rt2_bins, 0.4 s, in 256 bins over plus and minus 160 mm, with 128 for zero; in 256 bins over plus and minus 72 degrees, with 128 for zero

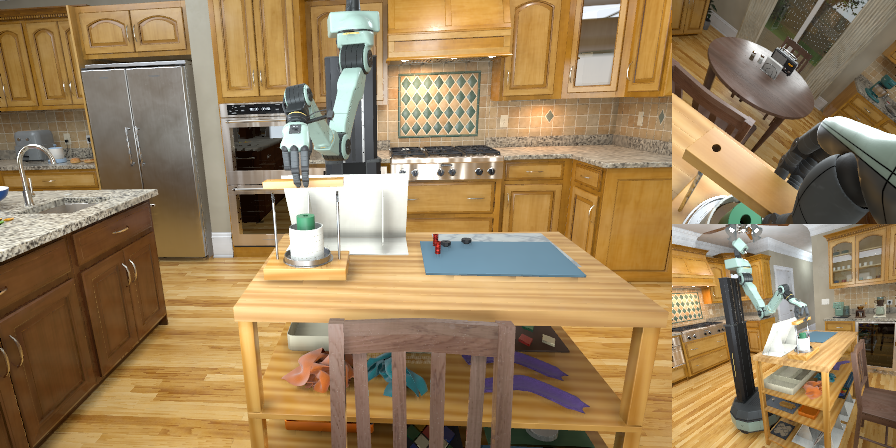R 691 -241 284, 0 1 -100, 99 -16 0, 36, tips 20 28 149, 30 83 150, 8 83 150, -14 51 67. Base. Camera 1943 -246 496, -96 7 -27, 9 100 -3

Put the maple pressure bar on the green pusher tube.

0 129 128 123 128 128 128 209 128 128 128 128 128 128 128 128 128 128 128 128 128 128 128
